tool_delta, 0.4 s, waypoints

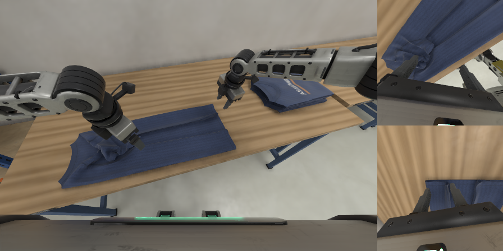R 157 418 433, -6 98 19, 41 20 -89, 48. L -190 350 211, -4 99 16, 79 13 -60, 103. Base. Head 0 54. Camera 1313, 0 81 58, 100 0 0

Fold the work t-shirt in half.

R496484506499500468500 L553551513500500476486 B501500500
